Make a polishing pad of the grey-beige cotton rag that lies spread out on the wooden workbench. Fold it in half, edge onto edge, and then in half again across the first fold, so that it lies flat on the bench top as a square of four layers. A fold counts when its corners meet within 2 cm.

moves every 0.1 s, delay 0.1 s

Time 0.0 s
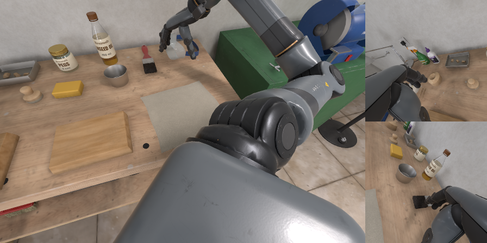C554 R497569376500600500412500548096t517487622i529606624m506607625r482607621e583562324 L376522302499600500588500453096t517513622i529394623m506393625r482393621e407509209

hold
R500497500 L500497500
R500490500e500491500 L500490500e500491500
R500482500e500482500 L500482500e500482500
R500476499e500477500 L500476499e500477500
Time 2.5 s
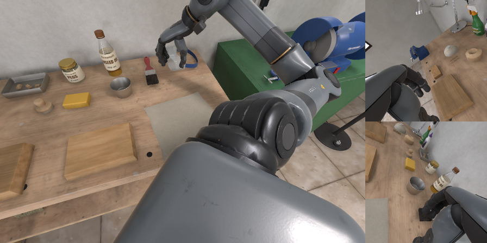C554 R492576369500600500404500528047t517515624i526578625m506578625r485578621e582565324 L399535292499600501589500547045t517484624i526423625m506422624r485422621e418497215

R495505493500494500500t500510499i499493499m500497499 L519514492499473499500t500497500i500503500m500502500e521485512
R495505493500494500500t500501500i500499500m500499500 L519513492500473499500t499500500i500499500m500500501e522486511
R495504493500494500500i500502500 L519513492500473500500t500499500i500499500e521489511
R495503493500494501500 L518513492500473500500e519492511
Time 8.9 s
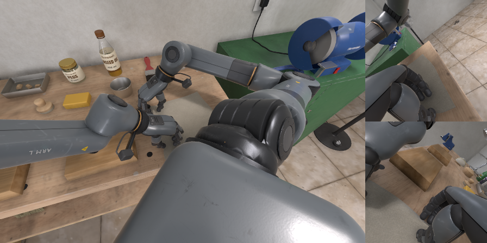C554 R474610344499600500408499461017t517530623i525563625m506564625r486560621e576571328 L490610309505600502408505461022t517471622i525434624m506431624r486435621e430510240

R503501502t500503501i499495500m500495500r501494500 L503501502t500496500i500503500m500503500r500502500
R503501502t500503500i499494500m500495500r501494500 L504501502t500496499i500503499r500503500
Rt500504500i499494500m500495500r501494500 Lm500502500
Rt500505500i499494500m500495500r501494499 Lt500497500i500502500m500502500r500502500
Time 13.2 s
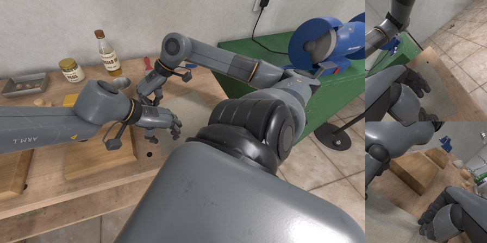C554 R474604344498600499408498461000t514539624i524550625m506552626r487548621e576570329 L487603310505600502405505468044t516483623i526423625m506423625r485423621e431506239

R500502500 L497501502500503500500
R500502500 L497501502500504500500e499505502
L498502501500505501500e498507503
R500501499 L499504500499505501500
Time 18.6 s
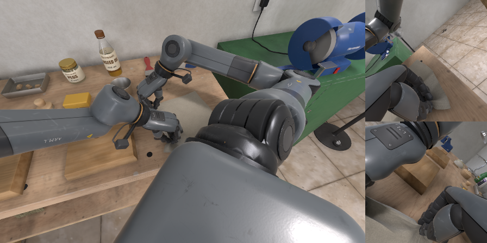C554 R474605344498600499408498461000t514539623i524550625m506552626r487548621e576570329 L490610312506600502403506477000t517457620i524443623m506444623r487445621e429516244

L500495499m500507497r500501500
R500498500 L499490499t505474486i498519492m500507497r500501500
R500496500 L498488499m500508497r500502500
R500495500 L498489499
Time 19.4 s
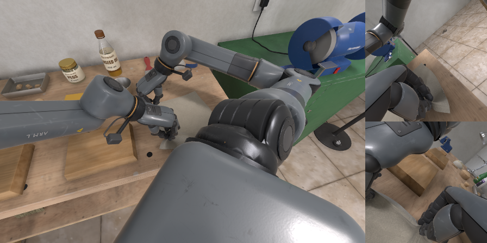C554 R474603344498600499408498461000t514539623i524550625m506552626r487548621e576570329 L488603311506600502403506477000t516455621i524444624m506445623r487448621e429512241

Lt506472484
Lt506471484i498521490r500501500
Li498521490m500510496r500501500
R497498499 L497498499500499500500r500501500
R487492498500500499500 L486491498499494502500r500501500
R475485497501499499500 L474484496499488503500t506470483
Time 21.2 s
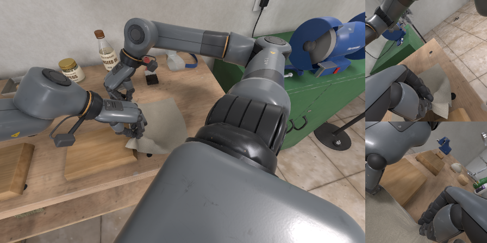C554 R452595342500600500409500459000t514539623i524550625m506552626r487548621e558557346 L466595308500600500409500459000t516455621i524445624m506446624r487450621e423502228

hold
R500500500 L500500500
hold
hold
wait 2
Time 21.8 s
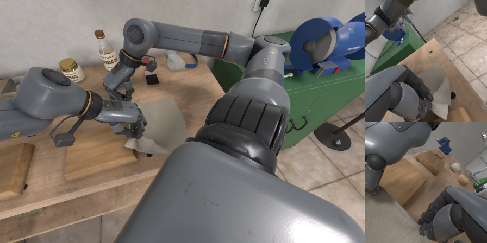C554 R451595342500600500409500458000t514539623i524550625m506552626r487548621e558557346 L465595308500600500409500459000t516455621i524445624m506446624r487450621e423502228

Le496504499
Le489511497
L500499500e483517495
Le482520495
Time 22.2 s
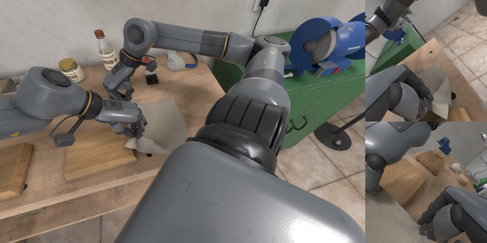C554 R451594342500600500409500459000t514539623i524550625m506552626r487548621e557557346 L465595308500600500409500459000t516455621i524445624m506446624r487450621e419506227

Le483521496
Le484522496
R505501503500503500500 L504500501500503500500e488522500
R518503508500508500500 L512502506500508500500e497521510
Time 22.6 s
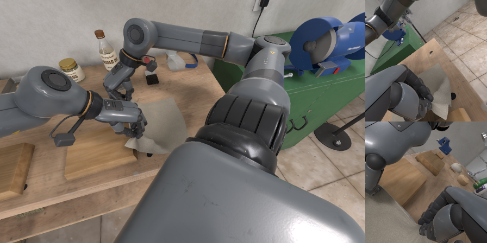C554 R452595342500600500408500460000t514539623i524550625m506552626r487548621e559557346 L466595308500600500408500460000t516455621i524445624m506446624r487450621e413515226

R531504513501511500500 L521504509500511500500
R536505514501508500500 L529505511500507500500
R536506512500503500500 L533506511500503500500i498521490
R532508510 L533507509
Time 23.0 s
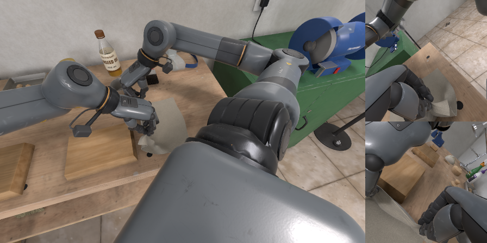C554 R464597347500600500404500470000t514539623i524550625m506552626r487548621e568562339 L475597312500600500405500470000t515455621i524446624m506446624r487450621e415519232

R528510508 L529509508
R524511507 L525510507
R521512506 L521512506
R519514506 L519515505
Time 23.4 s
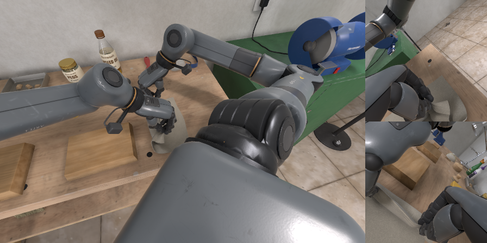C554 R476601351500600500405500470000t514539623i524550625m506552626r487548621e576567330 L487601316500600500405500470000t515455621i524446624m506446624r487450621e422521240

R514513504 L514514504
R507508502 L507507501
L502502500
hold
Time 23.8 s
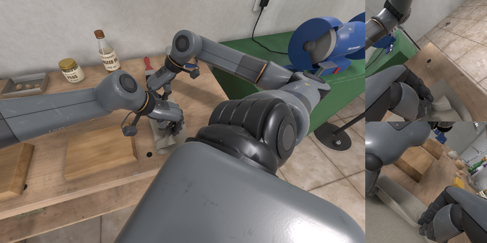C554 R481605352500600500405500470000t514539623i524550625m506552626r487548621e580570325 L492605317500600500405500470000t515455621i524446624m506446624r487450621e425524244

hold
hold
hold
R501499500
L500499499
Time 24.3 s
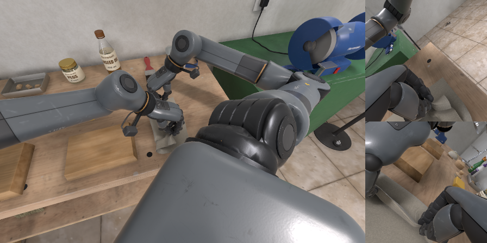C554 R481605352500600500405500470000t514539623i524550625m506552626r487548621e580570325 L492605317500600500405500470000t515455621i524446624m506446624r487450621e426525244

hold
R500500500
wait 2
R501501500 L502501499
R502503499 L504503498
R502504499 L505504497
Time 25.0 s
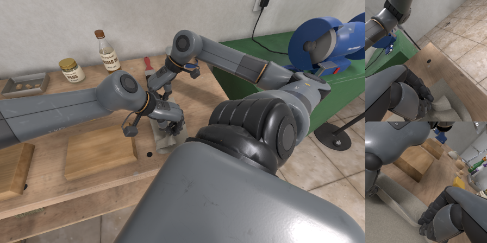C554 R482606352500600500405500470000t514539623i524550625m506552626r487548621e580570325 L493606317500600500405500470000t515455621i524446624m506446624r487450621e426525244

R502503499 L506504496
hold
R501501500 Le496507499
Le493512498
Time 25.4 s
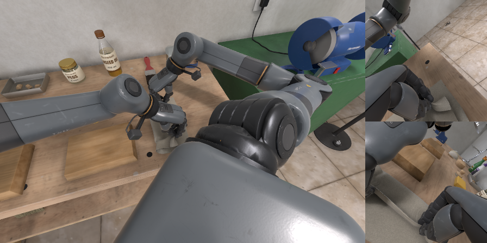C554 R482607352500600500405500470000t514539623i524550625m506552626r487548621e580570324 L494607316500600500405500470000t515455621i524447624m506446624r487450622e425526244

Rt507531485i499483492m500491494r500504501 L501500499t505477488i499514493m500506497r500497500
R501499501t504507496i500502499m500507499r499515502 L502500500t503500499i500497499m500492500r499489500
R502499501t502483500i502522500m500522500r498524501 L503500500t502522503i502483501m500480501r498479500
R503500501t502476500i502526499m500518499r498526500 L503500500500500499500t502530503i502477501m500483500r498475500
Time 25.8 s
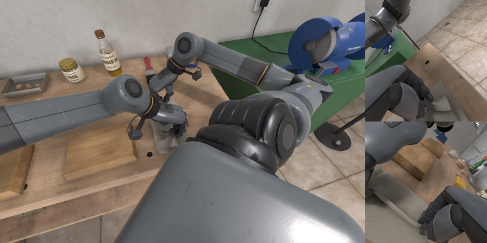C554 R483607352500600500405500470000t515540622i524553625m506557625r487557622e581570324 L495607316500600500405500470000t515456621i524444624m506441624r487443622e425528244

R503500500t502474501i502524499m500515499r499515499 L502500501t501527502i502480500m500484500r499484499
R502500500t501488500i501511499m500508499r499507499 L502500501t500513500i501490500m500493500
R502500500t500497500i500502500 L502499501
R503499501 L503499501
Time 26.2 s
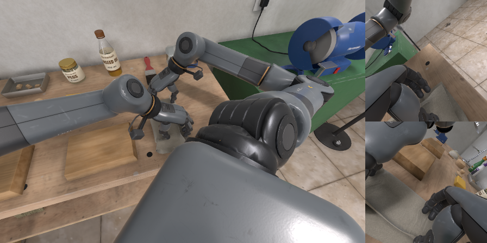C554 R484607353500600500405500470045t517516623i526578624m506576624r485577621e581570323 L496607316501600500405501470045t517484623i526423625m506423624r485423621e425528245

R507499502500500499500 L507500502501500499500i500501500
R512500503501500498500 L511500503501500497500
R514500504501500498500 L514500504501500497500
R515500505501500498500 L515500504501500497500
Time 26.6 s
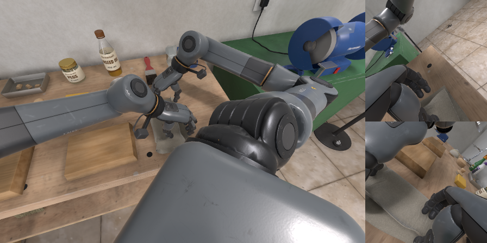C554 R488607354502600501405503470044t517516623i526577624m506577624r485577621e583570321 L500607318504600501405504470045t517484623i526423625m506423624r485423621e427530246

R515499505500500498500 L515499504501500497500
R515500505500500498500 L515499504
R516498505 L515498504501500498500
R516496504501500498500 L515496505501500497500
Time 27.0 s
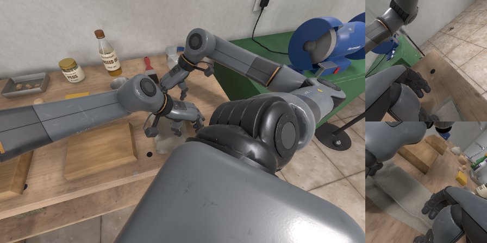C554 R495606356504600501405505470044t517516623i526577624m506577624r485577621e585569318 L507607320507600502405508470045t517484623i526423625m506423624r485423621e430532248

R513490503 L513489504
R508482502 L508481502
R501474501 L501474500500500501500
R495471498499500501500 L495471498500500502500
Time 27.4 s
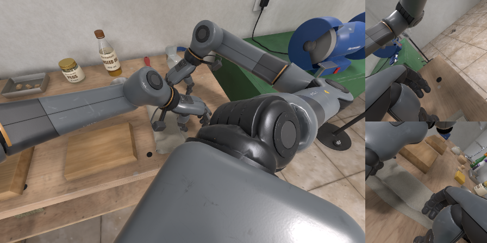C554 R499601357506600502405506470044t517516623i526577624m506577624r485577621e586568316 L510601321509600502405509470045t517484623i526423625m506423624r485423621e431531249

R494478498 L494478498
R497491499
hold
hold
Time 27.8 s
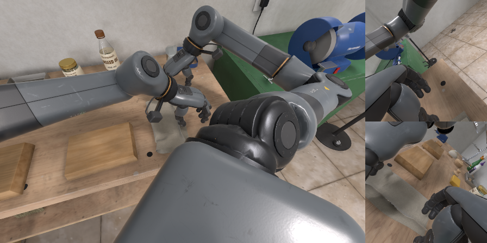C554 R497594357505600502405505470044t517516623i526577624m506577624r485577621e586566319 L509594320507600503405508470045t517484623i526423625m506423624r485423621e431524248

R500500500 L500500500
hold
hold
L499500499
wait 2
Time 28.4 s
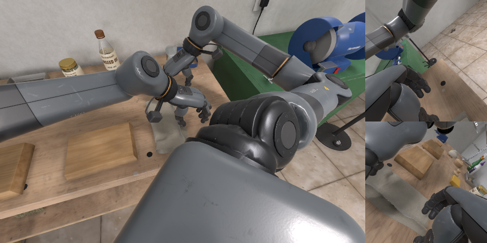C554 R497594357505600501405505470044t517516623i526577624m506577624r485577621e585566319 L509594320507600502405508470045t517484623i526423625m506423624r485423621e431525247

R493511503501500498500 L484490499499497501500
R486522506501500496500 L468479498499493501500
R485526507502500494500 L459475499500492501500
R489524505502500494500 L459477498499492501500
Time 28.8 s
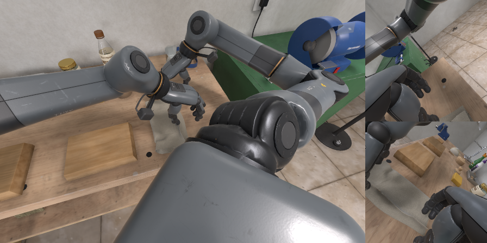C554 R494600358509600502405509470044t517516623i526577624m506577624r485577621e582564324 L500588320506600502407507464045t517484623i526423625m506423624r485423621e425519241

R497516503 L460478498499492501500
R505509503501500499500 L460479498499493501500
R509505503 L460480498499493502500
R508504502 L459481498499492502500
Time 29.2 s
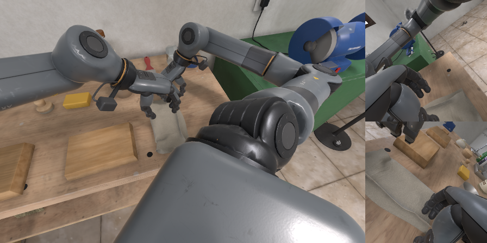C554 R493606360513599504406514470044t517516623i526577624m506577624r485577621e582564324 L482579319505600502411505454045t517484623i526423625m506423624r485423621e418513232

R507503502 L458482499499492501500
R507502502 L458484499499492501500
R505501501 L459487498499492501500
L460488498499492501500
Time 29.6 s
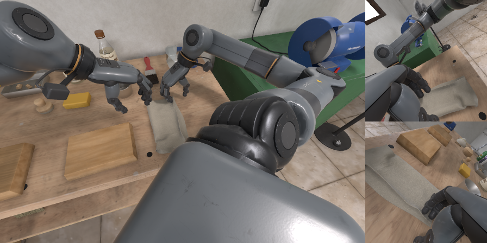C554 R497607361513599504405514471044t517516623i526577624m506577624r485577621e584565322 L465572318503600501418503443045t517484623i526423625m506423624r485423621e414510223

L460489498499492501500
R500499500 L459489499499492502500
R499493500 L460491499499492502500
R500485499500499501500 L462492499499493501500
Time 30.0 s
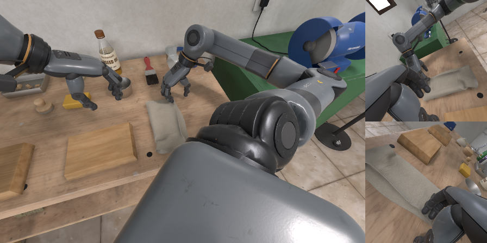C554 R497607361513599504405514471044t517516623i526577624m506577624r485577621e584564323 L447567317501600500425501434045t517484623i526423625m506423624r485423621e411508217

R501476497499495504500 L476496498500496501500
R503472495498491506500
R503480497498493505500
hold
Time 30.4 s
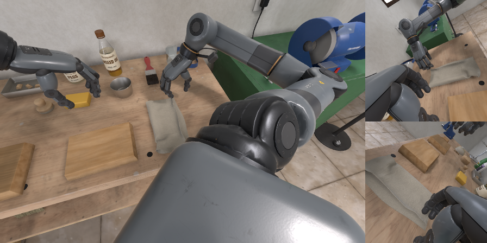C554 R497597360507600504408508462044t517516623i526577624m506577624r485577621e584565322 L439565316500600500428500430045t517484623i526423625m506423624r485423621e411508216

R500499500
hold
hold
L500499500
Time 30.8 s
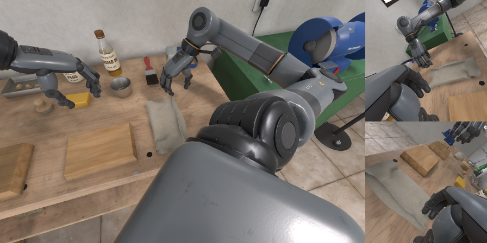C554 R497596360506600503408507462044t517516623i526577624m506577624r485577621e584565322 L439565316500600500428500430045t517484623i526423625m506423624r485423621e411508215

R500497497500495500500t500501500i500499500m500499500r500499500
R499491491499485500500
R499486485499477500500
R499486482499474500500
